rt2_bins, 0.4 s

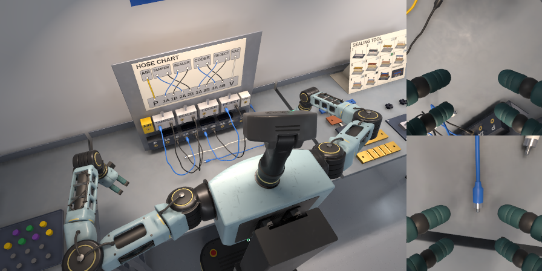R 459 -475 49, -1 3 -100, 98 18 0, 40, tips 19 -28 112, 19 28 113, -19 28 112, -19 -28 113. L 331 454 224, 9 -11 -99, 76 65 0, 40, tips 19 28 113, 19 -28 113, -19 -28 112, -19 28 112. Base. Camera -204 240 1115, 58 -17 -80, -32 -95 -4

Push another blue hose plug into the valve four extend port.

0 128 134 131 127 128 128 162 128 128 128 128 128 128 128 128 128 128 128 128 128 134 125 127 128 128 162 128 128 128 128 128 128 128 128 128 128 128 128 128 157 127
